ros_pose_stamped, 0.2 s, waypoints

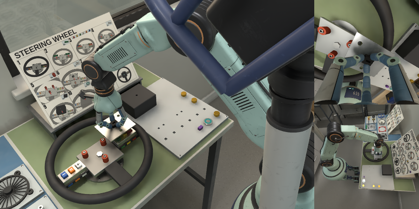R 513 99 108, 1 -3 -100, -8 -100 3, 19, tips 0 -15 145, 16 10 146, -16 9 146. Base. Camera -84 494 823, 51 -53 -68, -75 -66 -5
pose: {position: {x: 0.5133, y: 0.0993, z: 0.1077}, orientation: {x: 0.999, y: -0.040, z: 0.006, w: 0.013}}
gripper: {position: 0.0187}
thumb: {thumb_x: 0.0000, thumb_y: -0.0148, thumb_z: 0.1454}
index: {index_x: 0.0161, index_y: 0.0096, index_z: 0.1461}
middle: {middle_x: -0.0160, middle_y: 0.0093, middle_z: 0.1457}
base: {forward: 0.0000, left: 0.0000, turn_left: 0.000}

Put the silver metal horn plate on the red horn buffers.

pose: {position: {x: 0.5057, y: 0.1330, z: 0.1072}, orientation: {x: 0.999, y: -0.040, z: 0.006, w: 0.013}}
gripper: {position: 0.0037}
thumb: {thumb_x: 0.0000, thumb_y: -0.0096, thumb_z: 0.1432}
index: {index_x: -0.0028, index_y: 0.0049, index_z: 0.1371}
middle: {middle_x: 0.0030, middle_y: 0.0043, middle_z: 0.1357}
base: {forward: 0.0000, left: -0.0001, turn_left: 0.000}
